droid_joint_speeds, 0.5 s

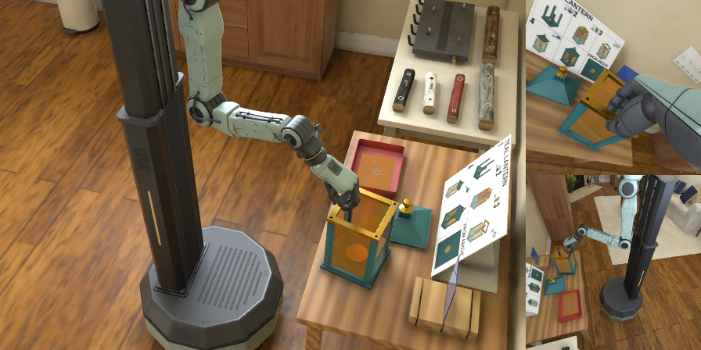R joints 23 -9 118 5 -69 -8, 501 -135 230, 5 -2 -100, 97 -25 6, 12, tips 19 42 148, 30 73 149, 8 74 149, -13 52 67. Torso joints 808. Base. Camera 619 -1318 1517, -20 68 -71, 96 27 -1

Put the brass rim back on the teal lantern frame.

[0.00, 0.00, -0.03, 0.00, 0.02, -0.01, 1.00, -0.005, -0.037, 0.014, 0.003, 0.018, 0.007, 0.002, 0.020, 0.010, 0.000, 0.000, 0.000, 0.000, 0.000, 0.000, 0.000]
